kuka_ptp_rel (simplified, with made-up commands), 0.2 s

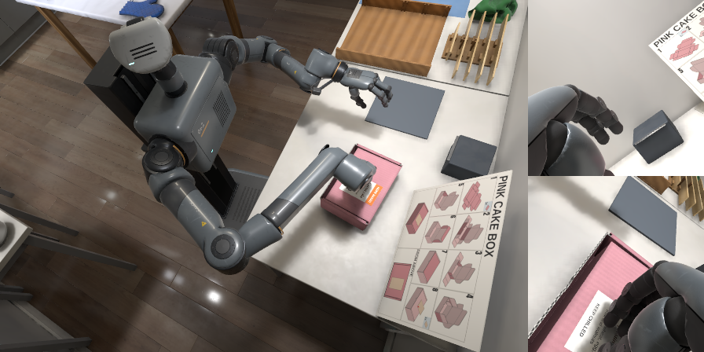R joints 77 52 -71 101 93 -61 -8, 575 -28 903, -6 -16 -99, 31 93 -17, 16, tips 17 31 124, 25 63 125, 6 63 124, -13 41 66. L joints 4 54 -14 133 11 -51 47, 581 230 985, 57 -9 -82, -81 12 -57, 63, tips 17 -7 124, 27 -86 125, 6 -86 125, -13 -40 66. Torso joints 579. Base. Camera 563 -433 1768, -28 37 -89, 93 32 -17

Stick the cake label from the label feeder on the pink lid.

R: PTP_REL {A1 -1.41, A2 -0.11, A3 -0.86, A4 1.58, A5 -2.10, A6 1.30, A7 1.51}
R: GRIP(15.8)
L: PTP_REL {A1 0.56, A2 -0.04, A3 -0.31, A4 -0.58, A5 0.25, A6 0.02, A7 -0.08}
L: GRIP(62.1)
SET_torso({t1 -0.8})
